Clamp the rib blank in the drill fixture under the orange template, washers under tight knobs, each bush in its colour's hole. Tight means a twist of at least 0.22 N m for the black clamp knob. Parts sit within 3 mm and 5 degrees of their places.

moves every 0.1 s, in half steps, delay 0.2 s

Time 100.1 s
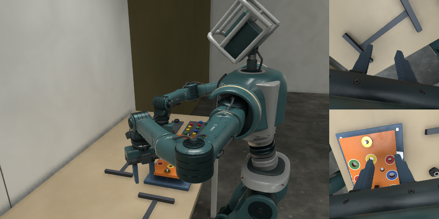C520 R489646513493598484404497527040e531599584 L478638450500600500594500535044e514580384

R467500554481530507500
R465498555482530508500
R465498555481530511500
R465500555483532514500
R467500554484532516500
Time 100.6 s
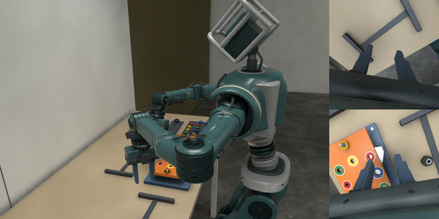C520 R480646527480593470415499553040e540604598 L478638450500600500594500535044e514580384

R467500554486530515500
R467500554486530515500
R467500554486530515500
R468500556484530516500
R467506554484530516500
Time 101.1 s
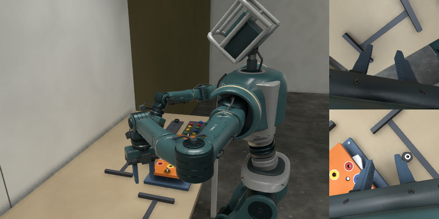C520 R471646541459584465433498574040e550608608 L478638450500600500594500535044e514580384

R469520550486528515500
R476548539491520512500
R489580520497510506500
R497596506
R499588498
